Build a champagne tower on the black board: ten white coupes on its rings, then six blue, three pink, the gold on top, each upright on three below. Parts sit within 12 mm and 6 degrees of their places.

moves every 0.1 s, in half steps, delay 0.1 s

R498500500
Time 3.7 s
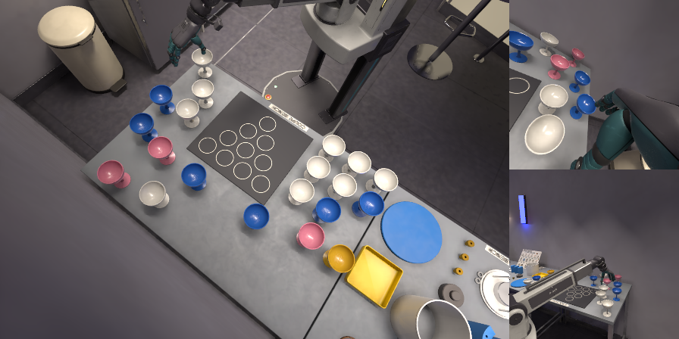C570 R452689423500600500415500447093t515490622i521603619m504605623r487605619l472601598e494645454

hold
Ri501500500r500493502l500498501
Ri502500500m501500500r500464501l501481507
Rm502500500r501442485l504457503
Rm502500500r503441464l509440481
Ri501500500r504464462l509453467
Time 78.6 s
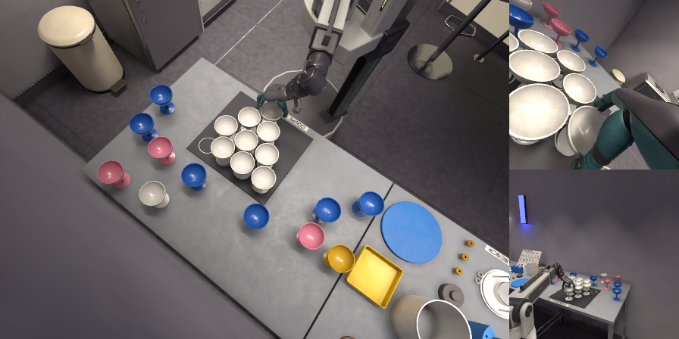C570 R530715389499600497407500536093t515490622i524603619m506604623r492530576l482532567e564667408

R498452500
R498448500l500500503
R498464499
R498488499
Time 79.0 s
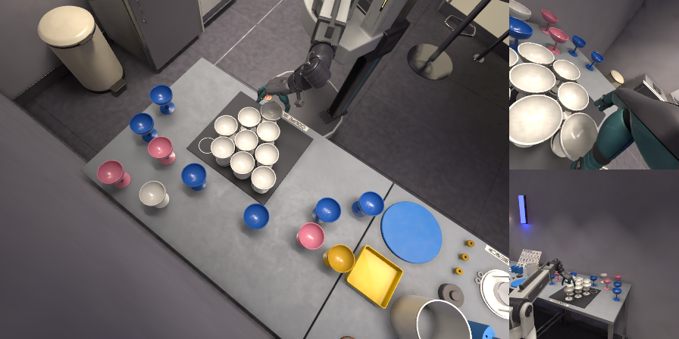C570 R530706389499600497407500536093t515490622i524604619m506605623r492532578l482532570e564660408

R498500500
hold
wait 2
B503502500
B510508500
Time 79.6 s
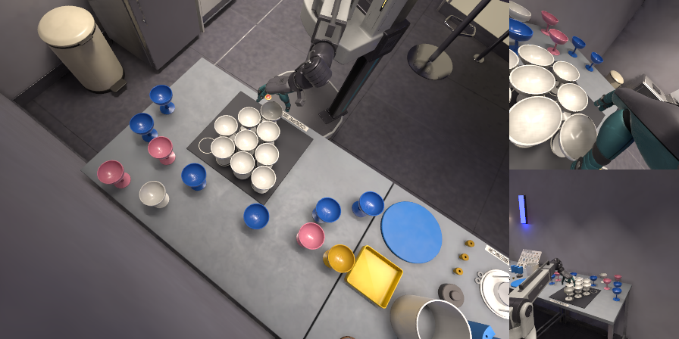C570 R530706389499600497407500536093t515490622i524604619m506605623r492532579l482532571e564660407

B521515500
B531523501
B540529501
B546534501
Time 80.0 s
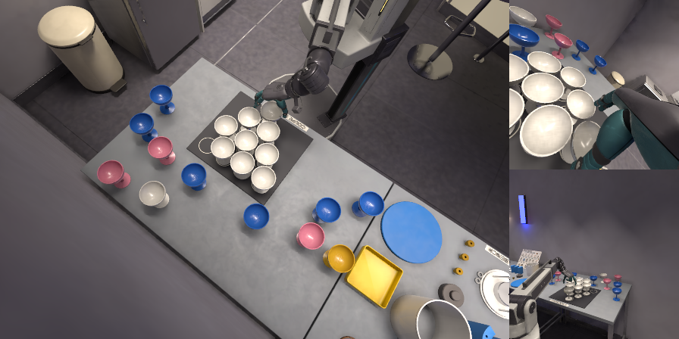C570 R525706377499600497407500536093t515490622i524604619m506605623r492532579l482532571e559660392

B549536501
B550537501
B548535501
B543532501
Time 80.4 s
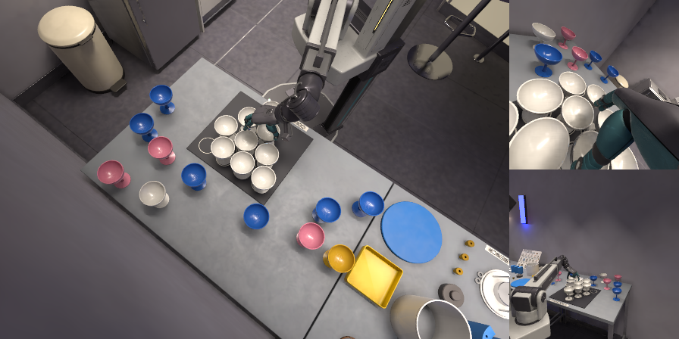C570 R516706352499600497407500536093t515490622i524604619m506605623r492532579l482532571e550660368

B535526500
B526519500
B515511500
hold
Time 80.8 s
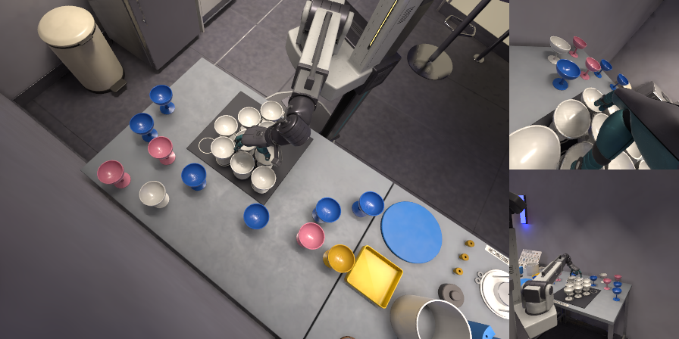C570 R510706336499600497407500536093t515490622i524604619m506605623r492532579l482532571e545659355

hold
hold
hold
hold
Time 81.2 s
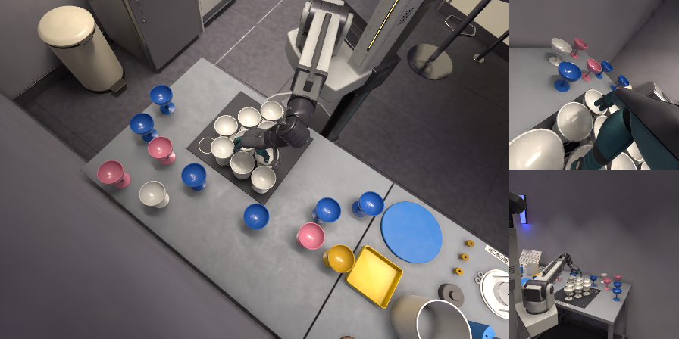C570 R510706336499600497407500536093t515490622i524604619m506605623r492532579l482532571e545660355

hold
hold
R483500496500494500500
R464500488500484500500
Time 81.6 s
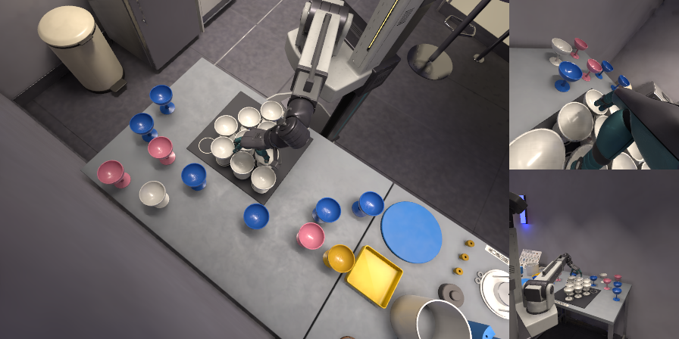C570 R509706336499600497406500534093t515490622i524604619m506605623r492532579l482532571e544660355

R444500478500476500500
R430500473500470500500
R419498469500466500500
R415498468500466500500
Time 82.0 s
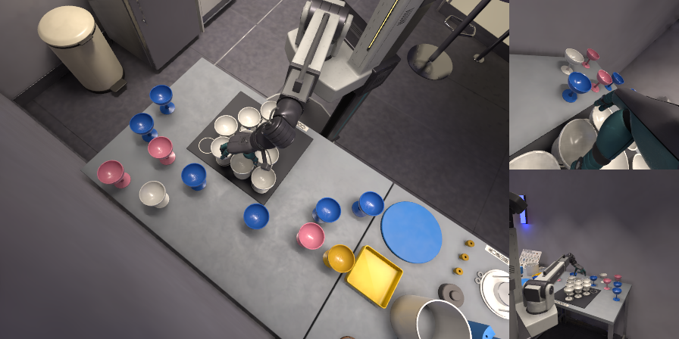C570 R496706330500600498401501514093t515490622i524604619m506605623r492532579l482532571e533659354

R410498467500466500500
R406500466500466500500
R406500466499466502500
R406498468499466502500
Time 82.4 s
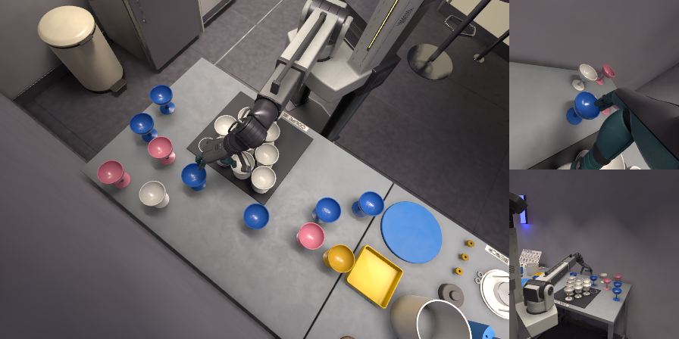C570 R477706323501600499401501489093t515490622i524604619m506605623r492532579l482532571e515659352

R406498468499466502500
R406500466498466500500
R408502464500466500500
R408502464500466502500
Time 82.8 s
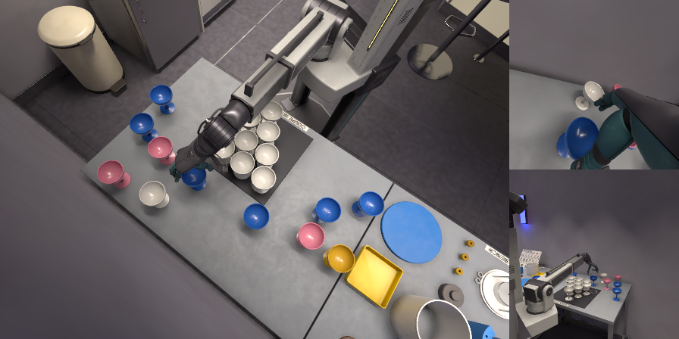C570 R458706315501600500407501464093t515490622i524604619m506605623r492532579l482532571e496659349

R408504464499466502500
R406506466498466500500
R406510466498466500500
R412514465498468500500
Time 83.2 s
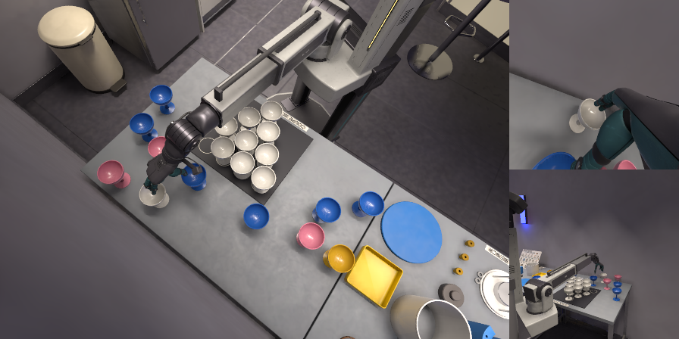C570 R441707308501600501417501445093t515490622i524604619m506605623r492532579l482532571e480659346

R430520471499474502500
R448524481499480502500
R470522493
R487512499498496500500
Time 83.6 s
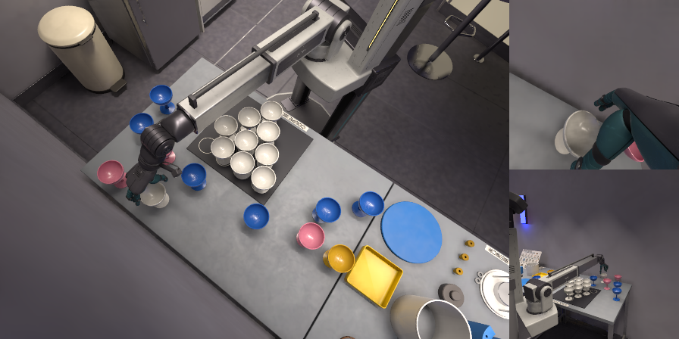C570 R427712303500600501428500431093t515490622i524604619m506605623r492532579l482532571e461664343

R498504500
hold
hold
hold
R500512502
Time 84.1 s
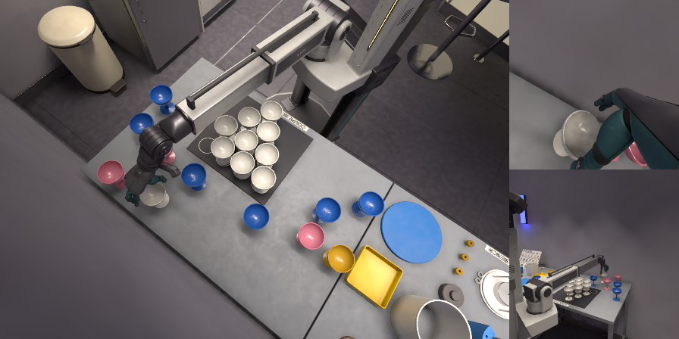C570 R427713303500600500428500430093t515490622i524604619m506605623r492532579l482532571e461665343

R500524502t500502500i500498501m500498500
R500532502t500504501r500499499l501500500
R500532502t500508501i500497501m500496500r500499496l501499497
R500522502t500502500m500498500r500500499l500501500
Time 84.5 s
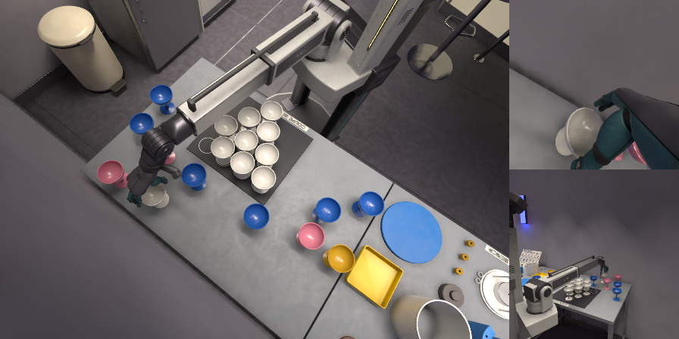C570 R427717303500600500428500430093t515491622i524602619m506604623r492532578l482532571e462668343

R499510502t500503499i500496501m500496500l500501501
R498504500t500505499i500493502m501493500
Rt500508500i500491503m501490500
Rt500499500i500499500m500496500
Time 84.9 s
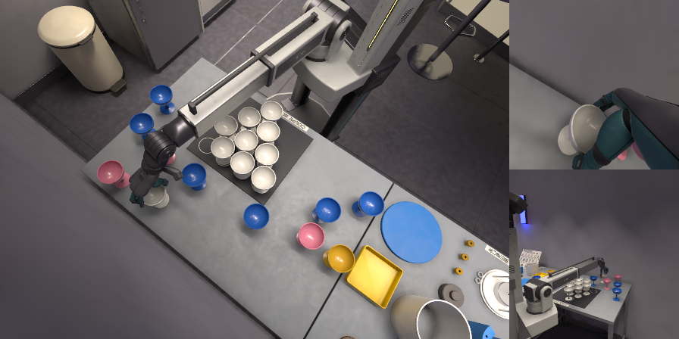C570 R427720303500600500428500430084t515498622i524597621m506597623r492532578l482532570e462671343

R499500502t500499500i500504499m500501500
Rt500506501i500499501m500499500r500499499
Rt501512501i500495501m500496500r500499496l501499497
R499496502m500495500l502499496
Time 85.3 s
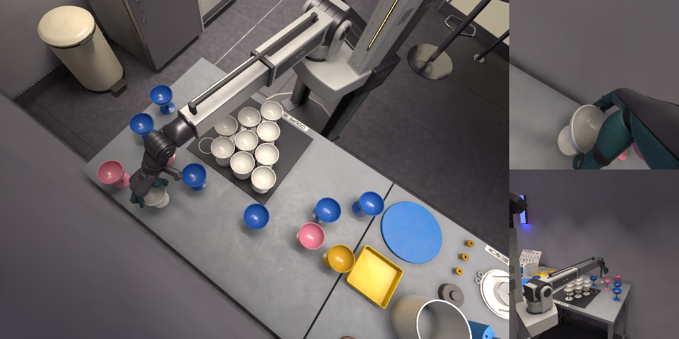C570 R427721303500600500428500430083t515498622i524598621m506595623r492531578l482532570e462671343

R498488500m500495500r500499496
R499470502500498500500t500509500r500499496l502500496
R499450504500496498500r500499496l501499496
R502428510500492498500r500499496l501499496
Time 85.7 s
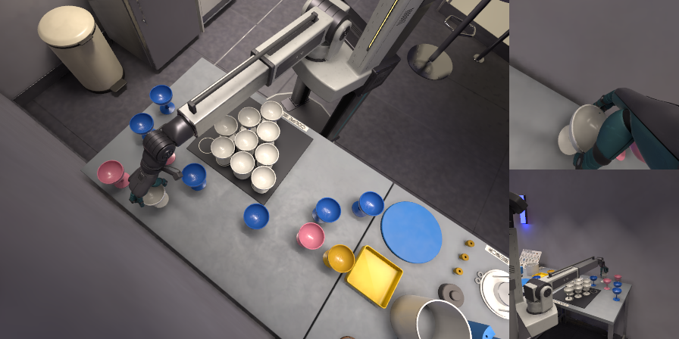C570 R427716303500600500429500430081t515499622i524597621m506594623r492530573l483531564e461666344

R510408518500488500500r500499496l501499496
R522398532498486500500r500499496l501500497
R532404548498486499500r500499496l500500497
R542422564500484498500i499496501r500499496
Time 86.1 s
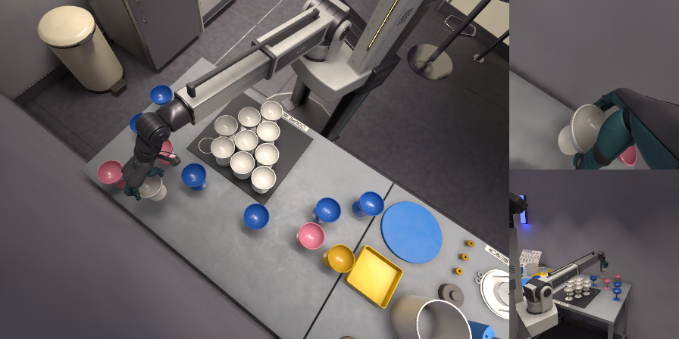C570 R431697307500600499435499424081t515499622i524597621m506594623r492529569l484530559e464649351

R553444578500484498500
R560468591500486498500r500500497l500501499
R562488599500486498500
R562506601501486498500
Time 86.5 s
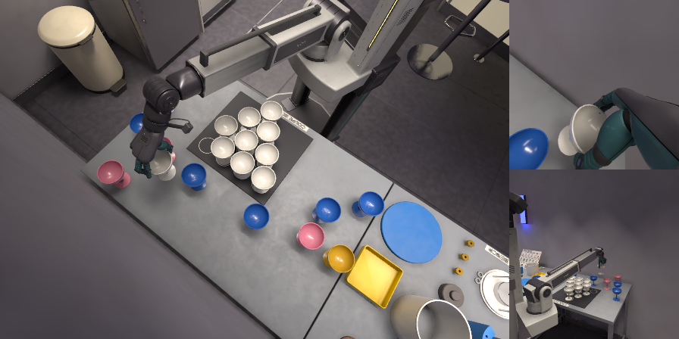C570 R441687322500600498443499418081t515499622i524597621m506594623r492528566l483530557e471643365

R562516601501486498500r500501498l501500500
R559526597500486498500
R560534593500484498500
R554550584501484498500
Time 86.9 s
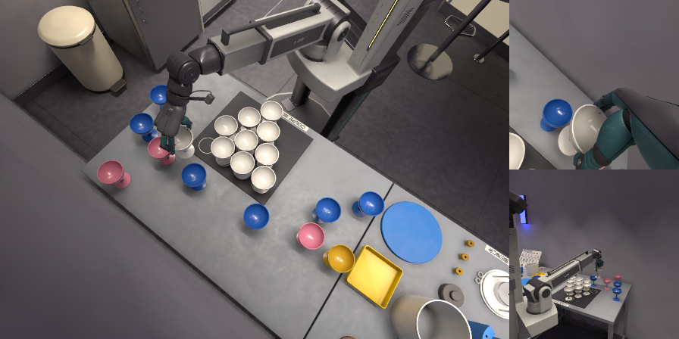C570 R456690345501600498453498412081t515499622i524597621m506594623r492529564l483531556e485648390

R547570571501486498500
R533578554501488498500
R520572532501490498500
R507554515500494498500
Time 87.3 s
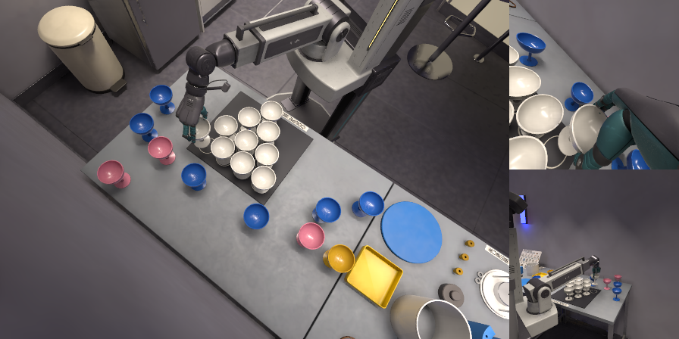C570 R465705359501600498462499407081t515499622i524597621m506594623r493529564l483531556e491661402

R501532506
R499512502
R499504502502500500500
hold
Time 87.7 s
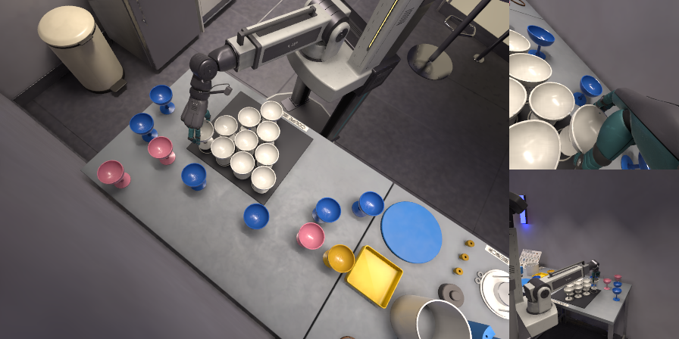C570 R466711360502600498464499407081t515499622i524597621m506594623r493529564l483531556e491664403

hold
hold
R498512500500500502500
R500524500
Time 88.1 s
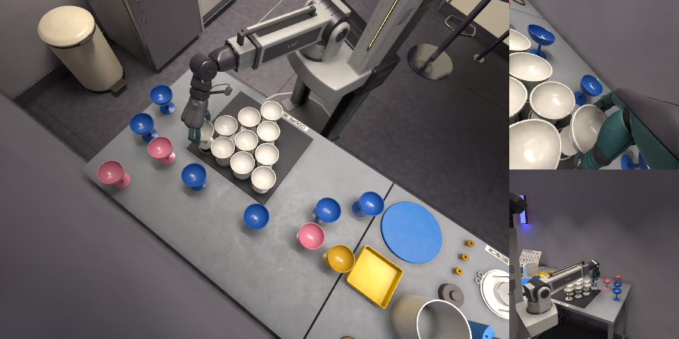C570 R466712360501600499464499407081t515499622i524597621m506594623r493529564l483531556e492665403

R500534500500500502500
R499534502t499507501i500497501m500496500
R499526502t500502500i500499500m500499500
R498512500t500499500i500501500m500501500r500500499
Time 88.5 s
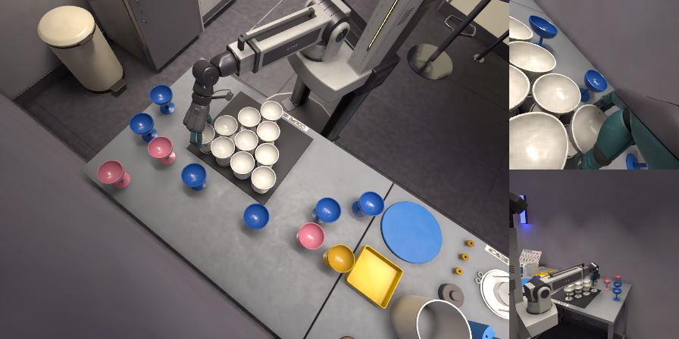C570 R466718360501600499464499407082t515499622i524598621m506594623r493529564l483531556e492670403

R498504500r500500499
Rt500499500m500501500r499500500
Rt500499500i500501500m500501500r499500500
Rt500497500i500503499m500503500r500500499
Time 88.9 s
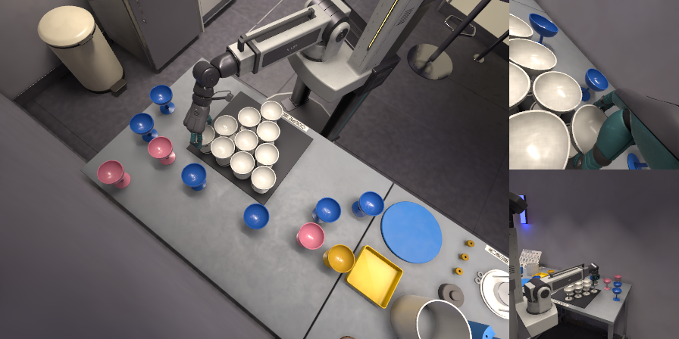C570 R466719360500600499464499407085t515497622i524599621m506596623r492529564l483531556e492670403

Rt501494500i500503499m500507500r500500503l500499503
Ri500503499r500501506l500500505
Rl499501510
R498496500l499501507
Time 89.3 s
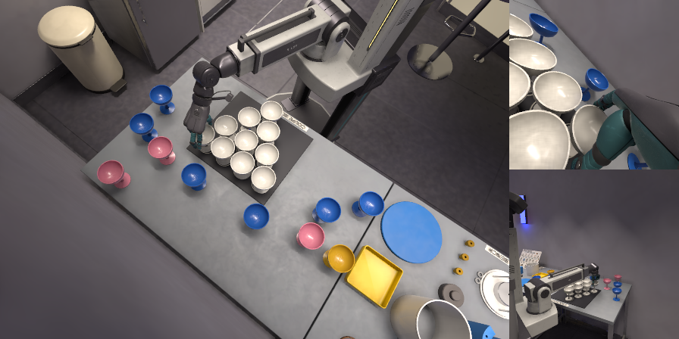C570 R466719360500600499464499407093t515492622i524602620m506602623r492529569l483531560e492670403

R498490500r499501503
R498480500t500499500i500501500m500502500r499501503l500501502
R496470499r499501503l501501502
R496456499m500502500r500501503l501501502
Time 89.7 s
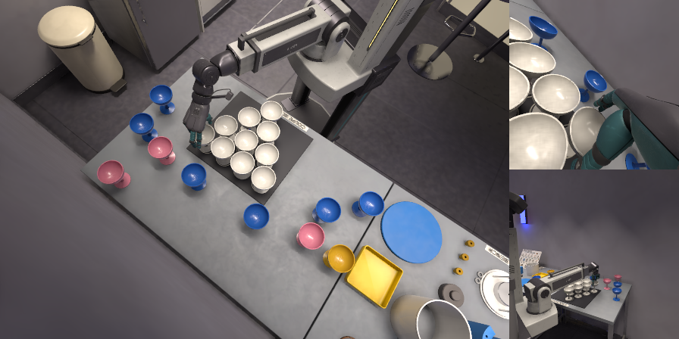C570 R466715360500600499464499407093t515491622i524603619m506604623r491531574l482532566e492667403

R498446500r500501503l500501502
R498452500l500501502
Rr500500502
R498496499
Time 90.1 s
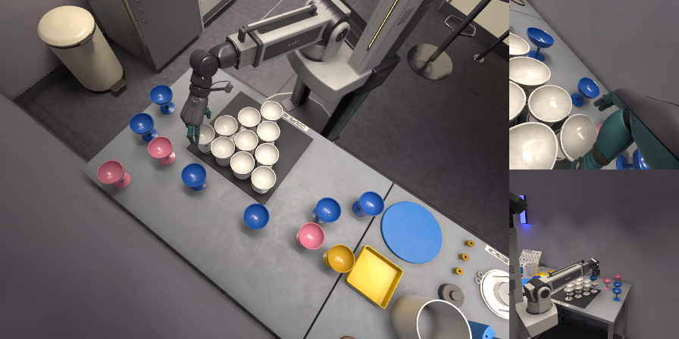C570 R466706360500600499464499407093t515490622i524603619m506605623r492532577l482533569e492660402

Rl500500501
R498500500l500500502
B496499500
B485494500
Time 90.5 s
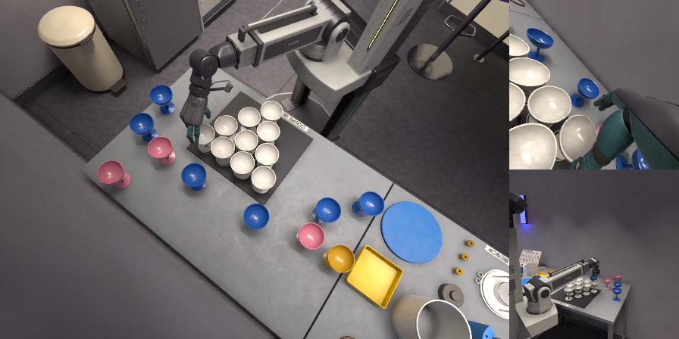C570 R466706360500600499464499407093t515490622i524603619m506605623r492532578l482533570e492660402

B471488500
B459483500
B455482500
B459483500
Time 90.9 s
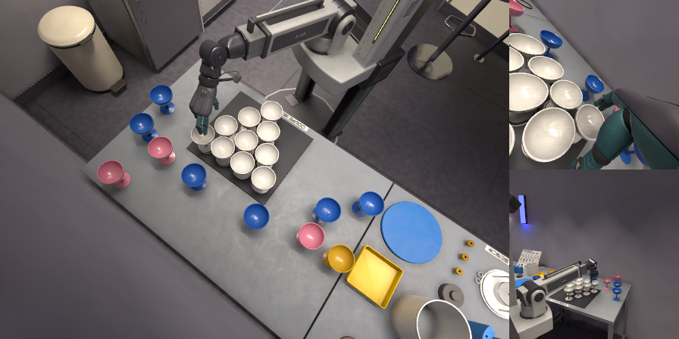C570 R476706374500600499464499407093t515490622i524603619m506605623r492532578l481533570e502660416

B469487500
B484493500
hold
hold
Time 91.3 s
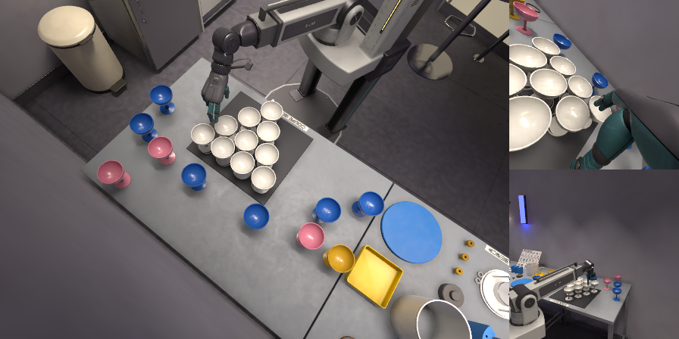C570 R481706381500600498464499407093t515490622i524603619m506605623r492532578l481533570e507660423

hold
hold
hold
hold
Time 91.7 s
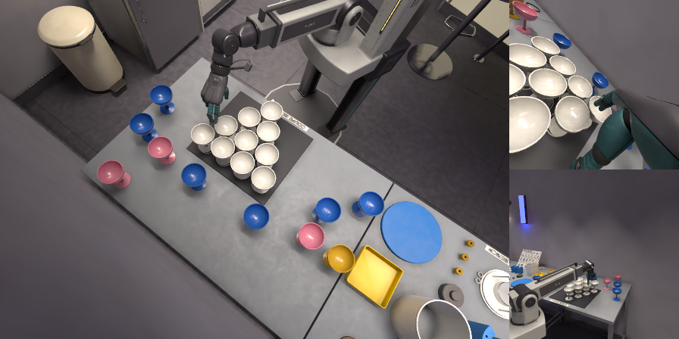C570 R481706381500600499464499407093t515490622i524603619m506605623r492532578l481533570e507660424

hold
R493494485
R487488468
R480490447
R474496430
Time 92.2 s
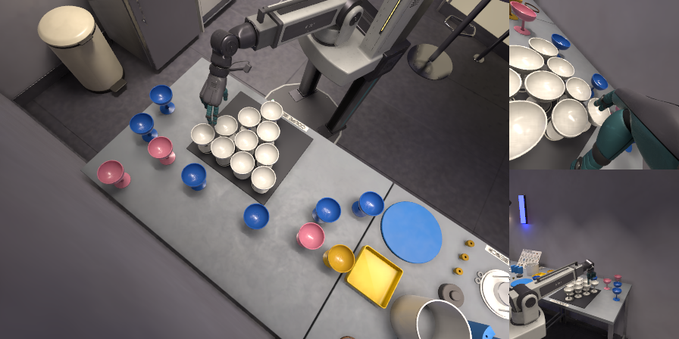C570 R479704376501600499464499407093t515490622i524603619m506605623r492532578l481533570e504658418

R468502413
R463506404500500500500
R463508402
R464510406
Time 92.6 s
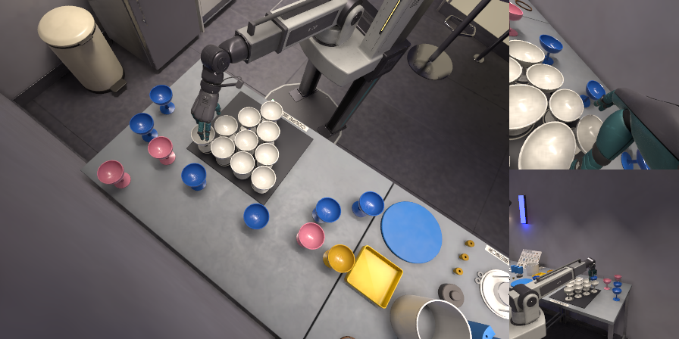C570 R473705357501600500464500407093t515490622i524603619m506605623r492532578l481533570e496659399

R464510406499500502500
R463510404
R463512404
R466516405
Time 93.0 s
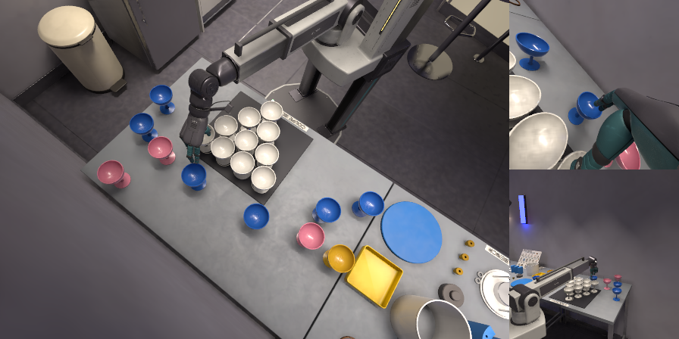C570 R465707337500600500464500407093t515490622i524603619m506605623r492532578l481533570e488660379

R472520422500500500500
R479522443
R487518470
R493510489
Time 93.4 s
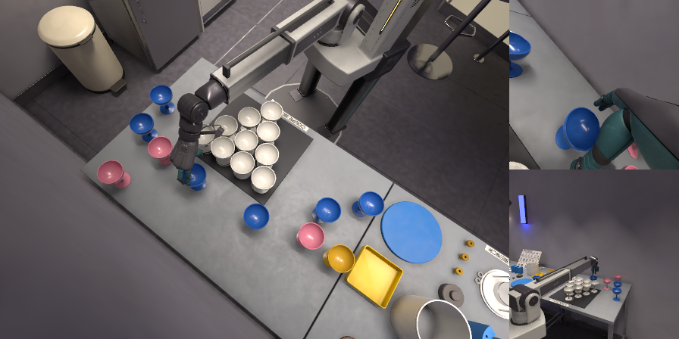C570 R460712321501600501464501407093t515490622i524603619m506605623r492532578l481533570e483664367

R498504499
hold
hold
hold
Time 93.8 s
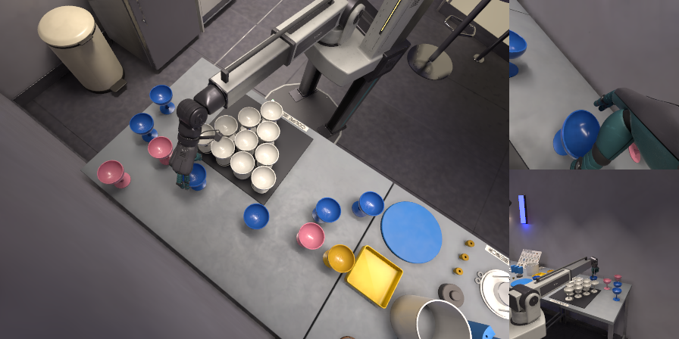C570 R460713321500600500464500407093t515490622i524603619m506605623r492532578l481533570e483664366

hold
R499498502
R499498504
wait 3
R500512502
